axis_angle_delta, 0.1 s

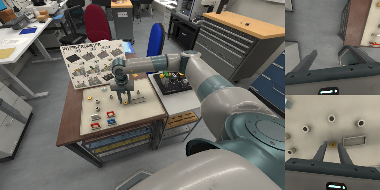R 576 -174 770, 0 0 -100, -50 -86 0, 44. L 561 331 937, 0 0 -100, -1 -100 0, 128. Camera 124 -39 1338, 58 -34 -74, -50 -86 0

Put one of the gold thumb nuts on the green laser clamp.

right position: 0.0 0.0 -0.9; rotation: -0.91 -0.34 -0.21 0.2
left position: 0.0 0.0 0.0
